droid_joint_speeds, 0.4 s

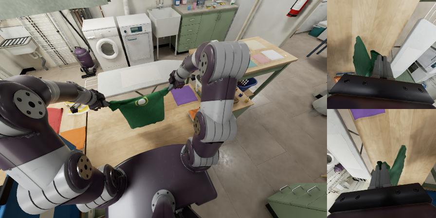R joints 14 14 11 107 34 39 -134, 480 -210 1132, 31 29 -91, -94 -3 -33, 4. L joints 8 7 15 112 31 29 -113, 467 190 1131, 36 -20 -91, 92 20 32, 3. Torso joints 783. Base. Camera 8 -21 1646, 53 -16 -83, -29 -96 0

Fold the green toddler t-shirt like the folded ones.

[0.00, -0.06, 0.01, 0.06, 0.01, -0.01, -0.01, 1.00, 0.02, -0.06, 0.01, 0.06, 0.03, -0.01, -0.04, 0.98, 0.000, 0.122, -0.050, 0.131]
